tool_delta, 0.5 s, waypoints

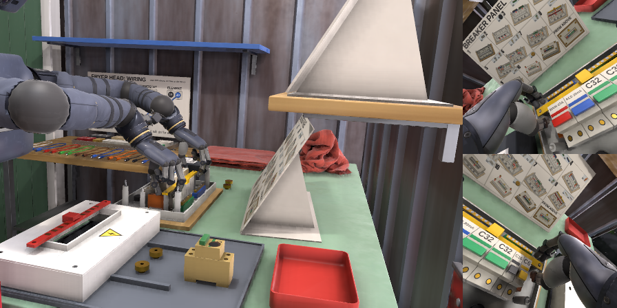R -150 297 980, 4 100 -1, 98 -5 -21, 27, tips 15 26 124, 24 67 126, 6 68 126, -10 40 66, -21 39 60. L -101 297 1202, 4 100 -1, -98 4 21, 26, tips 15 -27 124, 24 -67 126, 6 -67 126, -10 -40 66, -22 -39 60. Base. Camera 1192, 1 19 98, 100 -5 0

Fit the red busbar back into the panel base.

R492499468500500500501t500500500i500500500m500500500r500500500l500500500 L507500469500500500501t500500500i500500500m500501500r500500500l500500500 B500500500
